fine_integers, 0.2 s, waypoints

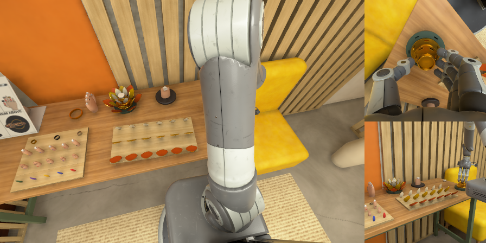R 443 -169 90, 3 6 -100, -61 79 3, 53, tips 0 -39 176, 30 36 178, 0 37 178, -30 36 178. Base. Head -10 56. Camera 10 144 772, 55 -10 -83, -17 -98 0
44286,-16891,9022,-9914,29268,710,5310,0,-3894,17629,3034,3558,17754,0,3747,17819,-3034,3586,17785,0,0,0,-1746,9758

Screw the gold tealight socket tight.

44189,-16720,9141,-15672,27184,92,5271,0,-3923,17623,3034,3578,17745,0,3704,17809,-3034,3666,17805,-1,-1,-1,-1767,9759
